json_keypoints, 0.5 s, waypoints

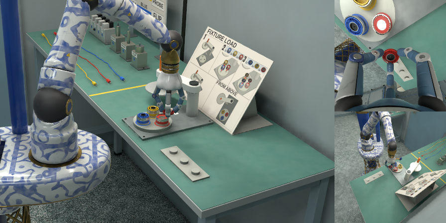R 437 213 108, 0 -1 -100, 76 -65 1, 34, tips 0 -25 146, 23 13 146, -21 12 146. Base. Camera 164 -1487 973, 14 88 -45, 99 -13 4
{"arm": {"points": [436.8, 214.5, 228.3, 416.4, 230.8, 108.1, 457.8, 195.5, 108.6], "thumb": [0.0, -24.9, 145.9], "index": [23.0, 13.1, 145.9], "middle": [-20.8, 12.2, 146.1]}, "base": [0.0, 0.0, 0.000]}

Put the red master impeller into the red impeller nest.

{"arm": {"points": [426.0, 276.8, 192.9, 411.4, 288.7, 72.8, 441.1, 263.5, 73.0], "thumb": [0.0, -16.4, 142.8], "index": [10.0, 6.1, 140.9], "middle": [-9.3, 6.2, 141.0]}, "base": [-0.1, -0.1, 0.000]}
